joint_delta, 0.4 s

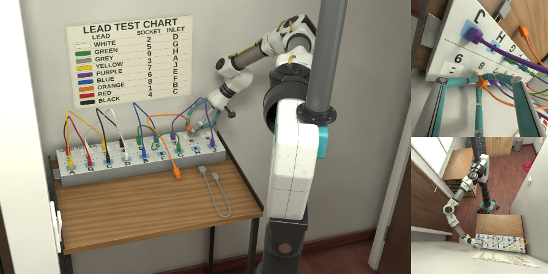R joints 80 98 -121 75 155 -30 -93, 348 -740 901, 59 12 -80, 72 37 59, 17, tips 0 -9 196, 15 5 197, -18 8 198. Torso joints 518. Base. Camera 100 1110 2116, 8 -83 -56, -99 -12 3

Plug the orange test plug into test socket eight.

R677510338453567457437485t500503499i477495491m525491491 B500500500
